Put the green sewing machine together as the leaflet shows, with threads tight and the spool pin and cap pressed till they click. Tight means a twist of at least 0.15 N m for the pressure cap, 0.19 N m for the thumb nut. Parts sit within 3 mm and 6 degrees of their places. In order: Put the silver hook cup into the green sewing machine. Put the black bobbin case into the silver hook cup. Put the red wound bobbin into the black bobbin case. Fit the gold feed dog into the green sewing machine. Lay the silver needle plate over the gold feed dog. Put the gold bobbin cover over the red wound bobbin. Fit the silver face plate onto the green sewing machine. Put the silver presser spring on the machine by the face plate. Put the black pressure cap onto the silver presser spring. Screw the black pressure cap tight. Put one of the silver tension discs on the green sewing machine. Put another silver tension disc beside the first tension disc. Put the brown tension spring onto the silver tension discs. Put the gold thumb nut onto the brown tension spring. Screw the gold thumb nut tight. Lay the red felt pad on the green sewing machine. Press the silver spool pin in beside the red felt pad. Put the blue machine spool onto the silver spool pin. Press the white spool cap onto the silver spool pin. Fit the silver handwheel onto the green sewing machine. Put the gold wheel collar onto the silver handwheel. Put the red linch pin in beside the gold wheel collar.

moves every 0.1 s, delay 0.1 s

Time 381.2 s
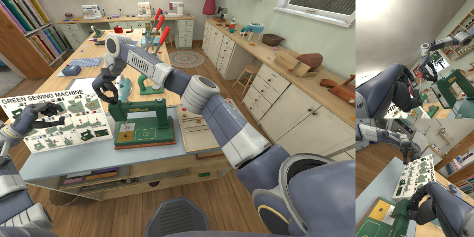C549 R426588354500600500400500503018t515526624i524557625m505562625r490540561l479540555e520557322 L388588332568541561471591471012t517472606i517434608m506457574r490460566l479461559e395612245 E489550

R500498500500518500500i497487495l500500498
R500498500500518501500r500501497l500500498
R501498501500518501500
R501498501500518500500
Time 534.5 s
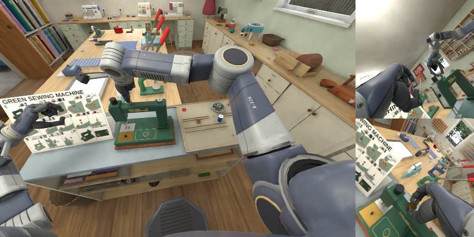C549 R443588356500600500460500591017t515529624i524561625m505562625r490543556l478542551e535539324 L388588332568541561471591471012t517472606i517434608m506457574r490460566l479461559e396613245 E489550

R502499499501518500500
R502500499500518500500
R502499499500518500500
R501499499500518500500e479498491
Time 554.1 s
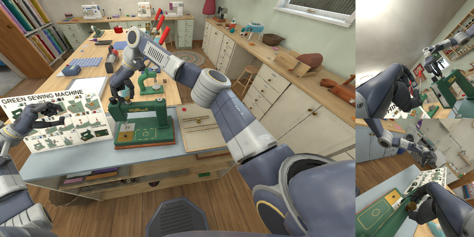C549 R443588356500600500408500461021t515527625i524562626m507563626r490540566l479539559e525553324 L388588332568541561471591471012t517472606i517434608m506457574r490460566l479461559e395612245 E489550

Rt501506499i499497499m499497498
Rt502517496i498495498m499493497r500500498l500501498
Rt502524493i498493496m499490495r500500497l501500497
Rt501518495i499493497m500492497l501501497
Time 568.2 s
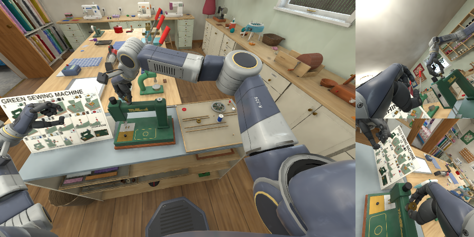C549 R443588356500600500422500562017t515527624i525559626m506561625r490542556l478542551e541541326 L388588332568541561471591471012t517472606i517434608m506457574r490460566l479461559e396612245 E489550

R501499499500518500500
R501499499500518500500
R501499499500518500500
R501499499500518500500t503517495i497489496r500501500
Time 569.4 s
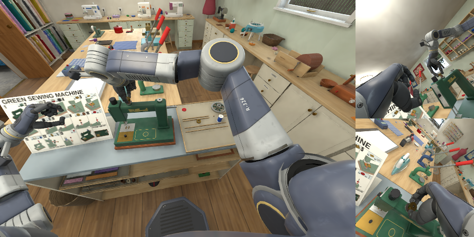C549 R443588356500600500490500599018t515527624i524558626m507561625r490543556l478542551e525535320 L388588332568541561471591471012t517472606i517434608m506457574r490460566l479461559e396613245 E489550

R501499499500518500500t504519495i497489496m500493497
R502499499499518500500t505520494i497488495m500492496e479502490
R502499499500518500500t505523493i497487495m500491496
R502499498500518499500t505520494i497488496m499493497
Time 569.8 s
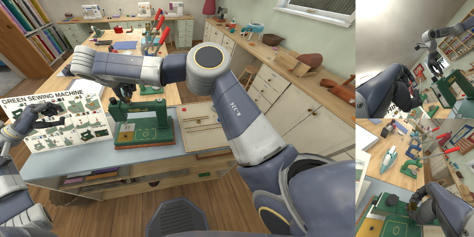C549 R443588357500600500521500598017t514527624i524558626m506561625r490543556l478542551e515536315 L388588332568541561471591471012t517472606i517434608m506457574r490460566l479461559e395612245 E489550

R501500498500518499500t505522493i497487495m500492496
R501500498500518500500t505523493m500491496
R501499498500517500500t504522493i497486494
R501499498500515500500
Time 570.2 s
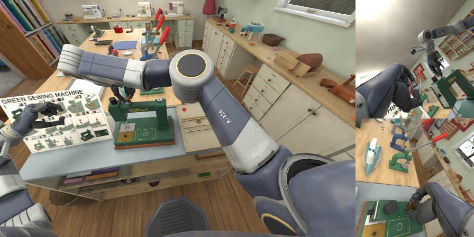C549 R443588356500600500544500590017t515528624i524558626m506561625r490543556l478542551e508538312 L388588332568541561471591471012t517472606i517434608m506457574r490460566l479461559e395612245 E489550

R501499499500512500500
R501499498500508500500
hold
hold
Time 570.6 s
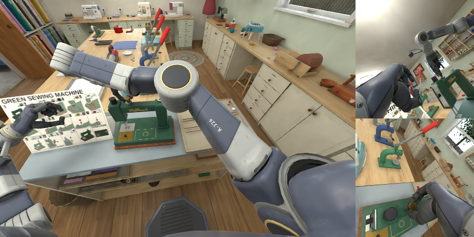C549 R443588356500600500560500580017t514528624i524559626m507561625r490543556l478542551e501541307 L388588332568541561471591471012t517472606i517434608m506457574r490460566l479461559e396612245 E489550

hold
Rt502511497i499493498m500495498
Rt499500500i500499500m500499500
Rt500498500i500502500m500501500
Rt500497500i499503500m500503500
Rt500497500i499503500m500504500
Rt501493500i500511499m500508499r500499502l500499501
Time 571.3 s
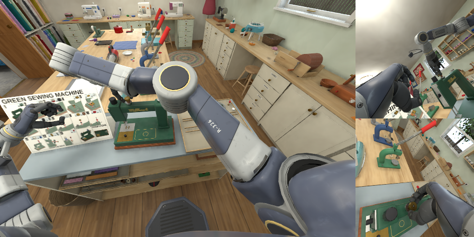C549 R443588356500600500560500580023t514525624i524562626m507564625r490543556l478542551e501541307 L388588332568541561471591471012t517472606i517434608m506457574r490460566l479461559e396612245 E489550

Rt501497500i500512498m500508499r500500504l501497503
Rt501499500i500508499m500505500r500499505l501498505
Ri500502500r500499503l500499503
Rr500497504l500500502
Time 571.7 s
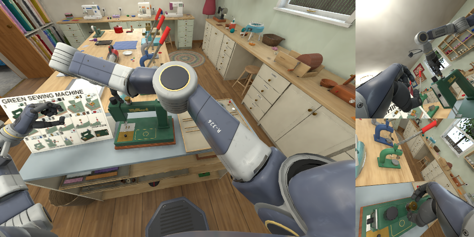C549 R443588356500600500560500580036t515521624i523573625m507572625r490542560l479539555e501541307 L388588332568541561471591471012t517472606i517434608m506457574r490460566l479461559e396612245 E489550

R502499499500498500500r500498503l500500502
R502499499500494500500i500499500r500498503
R502499499500490500500r500500502
R503499499500485501500r500500502l500500502e518490512
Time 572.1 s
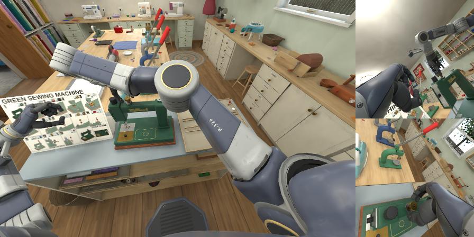C549 R443588357501600500555500584035t515522624i524572625m507572625r490539564l478539557e504540309 L388588332568541561471591471012t517472606i517434608m506457574r490460566l479461559e396612245 E489550

R503499500500483501500e521489512
R503500499500482500500
R501500498500482500500l501500501
R501499499500482500500
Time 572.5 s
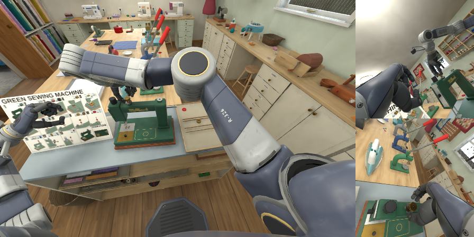C549 R443588357500600500535500594035t515522624i524571625m507572625r490540566l478539559e511536313 L388588332568541561471591471012t517472606i517434608m506457574r490460566l479461559e395612245 E489550

R501499499500482500500
R502499499500482500500
R502499499500482501500
R502499499500482501500e517497507
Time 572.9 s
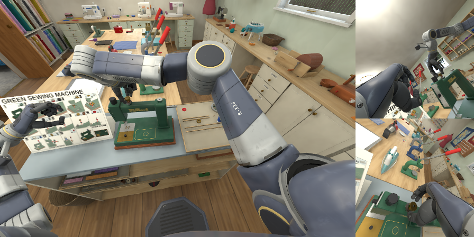C549 R443588357501600500508500600035t515522624i524571625m507572625r490540566l479539559e520535318 L388588332568541561471591471012t517472606i517434608m506457574r490460566l479461559e396612245 E489550

R501499499500482500500e516497506
R501499499500483500500e515500506
R501500498500483500500e515502506
R502499498500482500500e516503506
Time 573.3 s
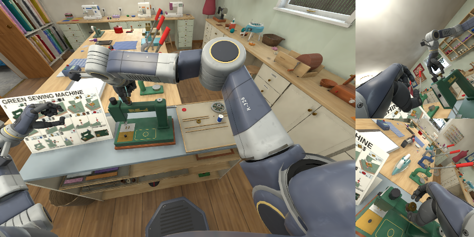C549 R443588357500600500481500598035t515522624i524571625m507572625r490540566l479539559e527534321 L388588332568541561471591471012t517472606i517434608m506457574r490460566l479461559e396613245 E489550

R502498499500482501500e516504506
R502499499499482501500e514506505
R501499499499482500500e512507505
R501499499500482500500
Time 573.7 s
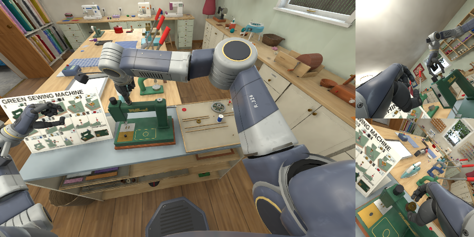C549 R443588356500600500451500587035t515522624i524571625m507572625r490540566l479539559e536536323 L388588332568541561471591471012t517472606i517434608m506457574r490460566l479461559e395612245 E489550

R501499499500482501500
R502499499500483501500
R502499499500483500500
R501500498500482500500
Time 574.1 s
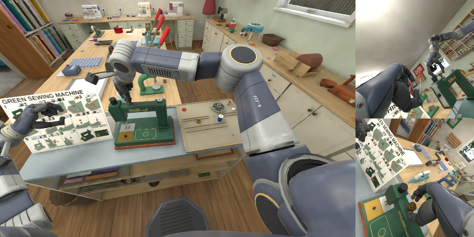C549 R443588356500600500430500571035t515522624i524571625m507572625r490540566l479539559e540540326 L388588332568541561471591471012t517472606i517434608m506457574r490460566l479461559e395613245 E489550

R501500498500482500500e505510503
R501500498500482500500e504510502
R502500499500482500500e502512503
R502500499500482500500e500514503
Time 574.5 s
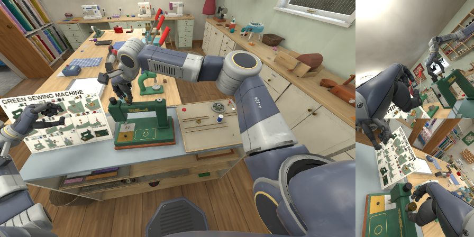C549 R443588356500600500415500552035t515522624i524571625m507572625r490540566l479539559e542543326 L388588332568541561471591471012t517472606i517434608m506457574r490460566l479461559e395612245 E489550

R502500498500482500500e498513502
R502500498500482500500e496513501
R501499499500482501500e494512501
R501499499500482501500e491510500
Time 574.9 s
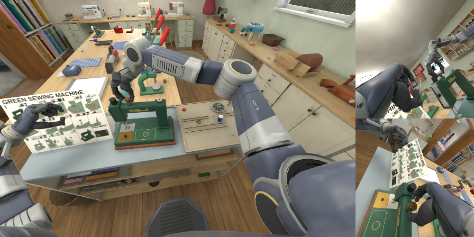C549 R443589356500600500404500527035t515522624i524571625m507572625r490540566l479539559e542549327 L388589332568541561471591471012t517472606i517434608m506457574r490460566l479461559e395613245 E489550

R502499499500482500500
R502499499500482500500
R502499499500482500500
R502500498500482500500
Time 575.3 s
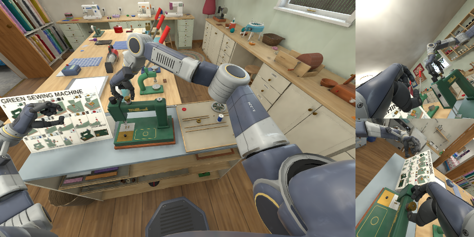C549 R443587356500600500400500500035t515522624i524571625m507572625r490540566l479539559e538552327 L388587332568541561471591471012t517472606i517434608m506457574r490460566l479461559e395612245 E489550

R502499499500482500500
R501499499500482500500
R501500499501484500500
R501500499501488500500
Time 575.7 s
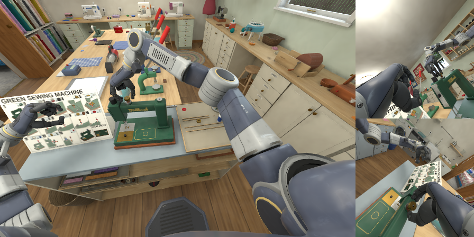C549 R443588356500600500404500473035t515522624i524571625m507572625r490540566l479539559e530553326 L388587332568541561471591471012t517472606i517434608m506457574r490460566l479461559e395612245 E489550

R502499499500493500500
R502499498500497500500
hold
hold
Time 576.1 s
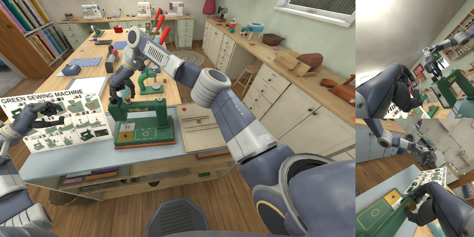C549 R443588356500600500408500461035t515522624i524571625m507572625r490540566l479539559e525553324 L388587332568541561471591471012t517472606i517434608m506457574r490460566l479461559e395612245 E489550

hold
R502499499t500504500i500495500m500495500
hold
Rt500504500i500495500m500495500
Rt500504500i500495500m500495500
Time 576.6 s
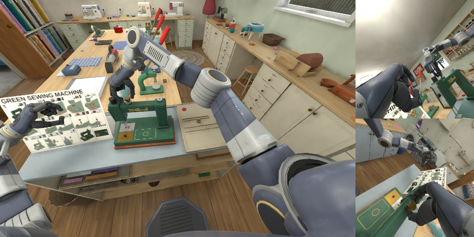C549 R443588356500600500408500461028t515525624i524568625m507568625r490540566l479539559e525553324 L388587332568541561471591471012t517472606i517434608m506457574r490460566l479461559e395612245 E489550

Ri500495500m500495500
Rt500499500i500495500m500495500
Ri500499500m500495500
Rt500501500i500499500m500499500
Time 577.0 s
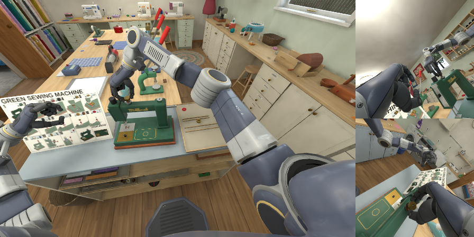C549 R443588356500600500408500461022t515526624i524563626m507562626r490540566l479539559e525553324 L388587332568541561471591471012t517472606i517434608m506457574r490460566l479461559e395612245 E489550

Rt501510498i499495498m499496498r500501499l500500499
Rt502519495i499491497m499493496r500500497l500500497
Rt501517495
Rm500493497r500500497
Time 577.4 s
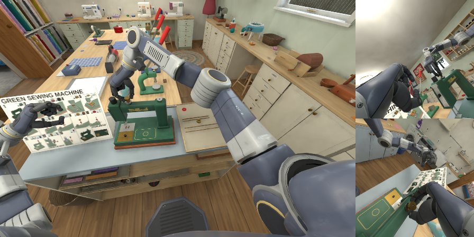C549 R443588356500600500408500461018t515528624i524562625m506561625r490540563l479539557e525553324 L388587332568541561471591471012t517472606i517434608m506457574r490460566l479461559e395612245 E489550

Ri498491497m500492497r500500497l501501498
Rt502516496l501501498
Rr500500497l501501498
Rt502517495r500501497l500500498
Rt502518495l500500498
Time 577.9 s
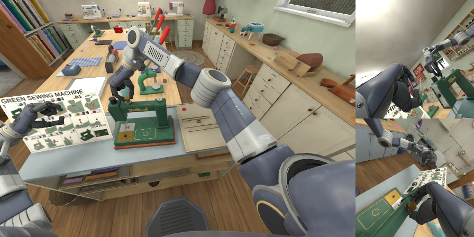C549 R443588356500600500408500461018t515528624i524561625m506561625r490540559l479540554e525553324 L388587332568541561471591471012t517472606i517434608m506457574r490460566l479461559e395612245 E489550

Ri498490497r500501497l500500498
Rm499491496l500501498
R502499499500502500500t502519494r500501498
R502499499500506500500t502520494
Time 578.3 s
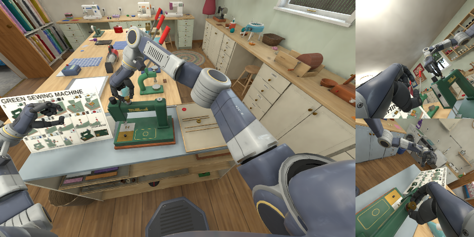C549 R443588356500600500408500462018t515528624i523561625m506561625r490541557l479541551e526553324 L388587332568541561471591471012t517472606i517434608m506457574r490460566l479461559e395612245 E489550

R502499499500510500500i499489496r500502499l500501499e513498504
R502499499500515500500m500491496
R502499499500517500500t502521493
R502499498500518501500m500490496
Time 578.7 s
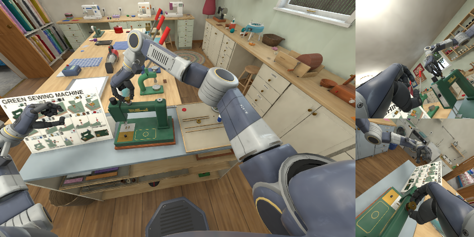C549 R443588356500600500402500478017t515529624i524561625m506561625r490543556l478542550e531553326 L388588332568541561471591471012t517472606i517434608m506457574r490460566l479461559e396613245 E489550

R501499498500518501500t503522493i497489496
R501499498500518500500
R501499498500518500500
R501499498500518500500e509490500
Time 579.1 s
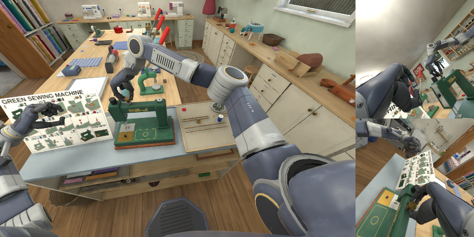C549 R443588356500600500400500506017t514529624i523561625m506561625r490543556l478542550e538553327 L388588332568541561471591471012t517472606i517434608m506457574r490460566l479461559e395613245 E489550

R501499498500518500500e507488500
R501499498500518500500e505489499
R501499499500518500500e502489498
R501499499500518500500e500489498
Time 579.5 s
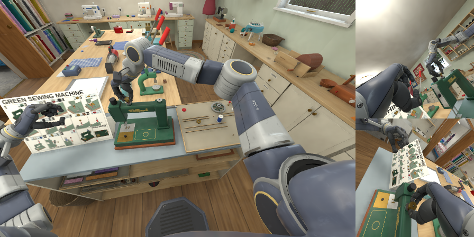C549 R443588356500600500405500532017t514529624i523561625m506561625r490543556l478542550e542548327 L388588332568541561471591471012t517472606i517434608m506457574r490460566l479461559e395612245 E489550

R501499499500518500500e499488498
R501499499500518500500
R501499499500518500500
R501499498500518500500
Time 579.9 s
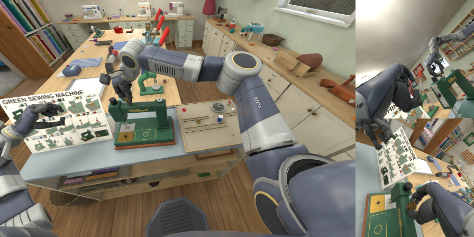C549 R443589356500600500420500560017t514528624i523561625m506561625r490543556l478542550e542542326 L388589332568541561471591471012t517472606i517434608m506457574r490460566l479461559e395613245 E489550

R502499498500518500500
R502499499500518500500e490488495
R501499499500518500500
R501499498501518500500
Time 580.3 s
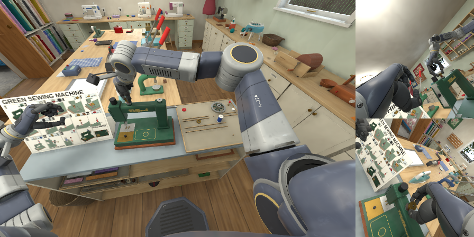C549 R443589356500600500439500579017t514528624i523561625m506561625r490543556l478542550e538537324 L388588332568541561471591471012t517472606i517434608m506457574r490460566l479461559e396613245 E489550

R501499498500518500500
R501500498500518500500
R502500498500518500500
R502500498500518500500e483495493
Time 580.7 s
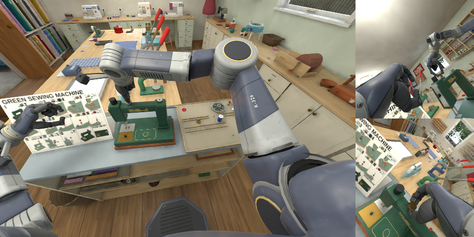C549 R443589356500600500459500591017t514529624i523561625m506561625r490543556l478542550e534535323 L388588332568541561471591471012t517472606i517434608m506457574r490460566l479461559e395613245 E489550

R502500498500518500500
R502499498500518500500
R502499498500518500500
R502500498500518500500
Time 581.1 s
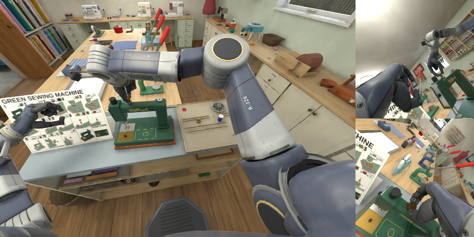C549 R443588356500600500486500599017t514529624i523561625m506561625r490543556l478542550e528533320 L388588332568541561471591471012t517472606i517434608m506457574r490460566l479461559e396612245 E489550

R502500498500518500500
R501500498499518500500
R501500499499518499500e477503490
R501500499500518499500
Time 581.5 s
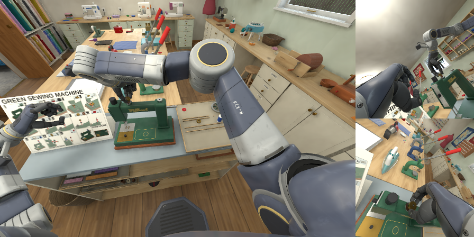C549 R443588356500600500517500599017t514529624i523561625m506561625r490543556l478542550e517534316 L388588332568541561471591471012t517472606i517434608m506457574r490460566l479461559e395613245 E489550

R501500499500518500500
R501500499500518500500
R502500499500518500500
R502500499500518500500
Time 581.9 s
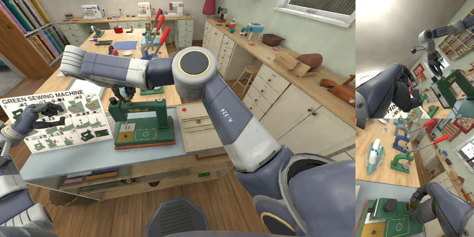C549 R443589356500600500540500592017t514529624i523561625m506561625r490543556l478542550e510537313 L388588332568541561471591471012t517472606i517434608m506457574r490460566l479461559e396613245 E489550

R501500499500516500500
R501500499500512500500
R502500499500507500500
hold
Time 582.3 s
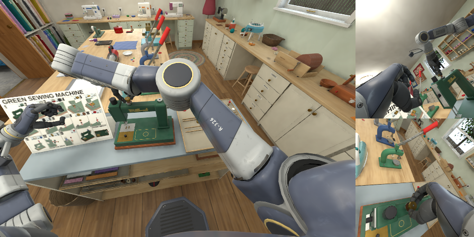C549 R443589356500600500559500581017t514529624i523561625m506561625r490543556l478542550e502540308 L388588332568541561471591471012t517472606i517434608m506457574r490460566l479461559e396613245 E489550

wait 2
Rt502511497i499494498m500495498
Rt499500500i500499500m500499500
Rt500499500i500502500m500502500
Rt500498500i500503500m500503500
Rt500497500i500504500m500504500
Rt501494500i500508500m500509500r500499502l500499501
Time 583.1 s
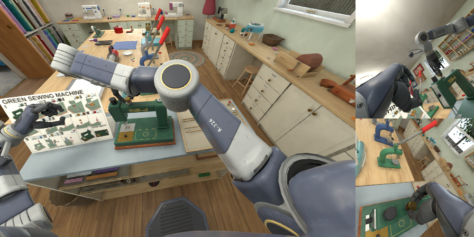C549 R443589356500600500560500580022t514526624i524563625m506563625r490543556l478542550e502541308 L388588332568541561471591471012t517472606i517434608m506457574r490460566l479461559e396613245 E489550

R502499499t501495500r500497503l501498505
Rt501498500m500505500r500498506l500499504
Rr500499504l501498504
Rr500500503l500499504
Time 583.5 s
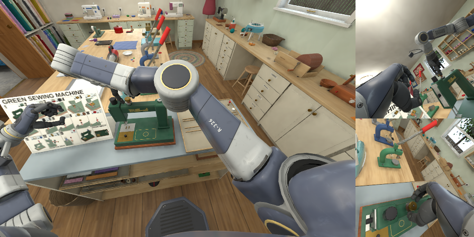C549 R443589356500600500560500580035t515522624i524571625m506572626r490540560l478540554e501541308 L388588332568541561471591471012t517472606i517434608m506457574r490460566l479461559e396613245 E489550

R502499499500499500500r500500502l500499504
R502499499500495500500r500500502
R502499499501490500500r500500502
R502499499501485501500r500500502l501500501e517490510
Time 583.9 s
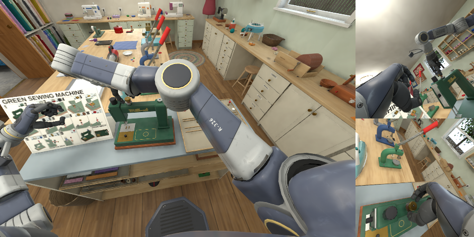C549 R443589356501600500555500583034t515522624i524571625m506572626r490540563l478539559e505540310 L388588332568541561471591471012t517472606i517434608m506457574r490460566l479461559e396613245 E489550

R502499499500483501500r500500502e519490511
R502499499499482500500r500500502e519493511
R501499498500482500500e518494510
R501500498500482500500e518495509
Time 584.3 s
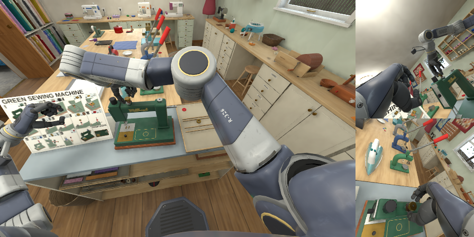C549 R443589356500600500532500595034t515522624i524571625m506572626r490540566l479539559e513535314 L388588332568541561471591471012t517472606i517434608m506457574r490460566l479461559e396613245 E489550

R502499499500482500500
R502499499500482500500
R502499499500482501500
R502499499500482501500
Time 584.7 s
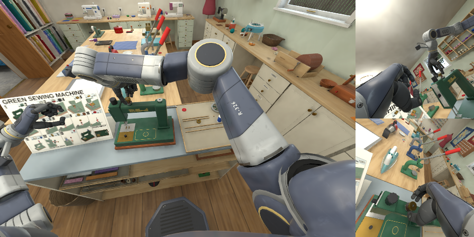C549 R443589356501600500508500600034t515522624i524571625m506572626r490540566l479539559e520534317 L388588332568541561471591471012t517472606i517434608m506457574r490460566l479461559e396613245 E489550

R501499498500482500500
R501499498500482500500e515499505
R501500498500482500500e515500505
R502500499500483500500e515502505
